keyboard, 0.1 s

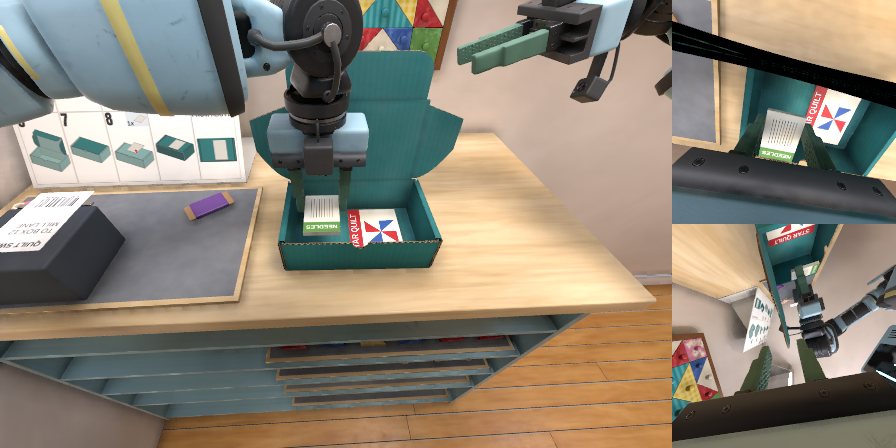R 171 89 372, -95 32 -5, 4 -5 -100, 36. L -21 253 291, 0 100 0, 100 0 4, 49. Base. Head -3 46. Camera 1182, 0 72 70, 100 0 0

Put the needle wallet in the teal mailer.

L> d1 f3 x4
